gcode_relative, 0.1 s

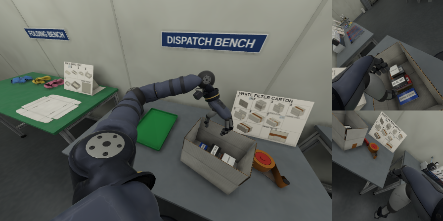R 363 -400 1126, 0 0 -100, 87 50 0, 96, tips 15 -12 123, 21 105 124, 4 106 125, -12 106 121, -28 104 102. L 483 200 1031, -11 -2 -99, -25 97 0, 55, tips 15 -12 125, 21 -82 125, 4 -82 125, -13 -82 122, -27 -85 109. Base. Head 53 39. Camera 105 66 1414, 47 62 -63, 79 -61 0

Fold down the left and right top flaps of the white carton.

M100 (base) -8.4 -0.2 2.8
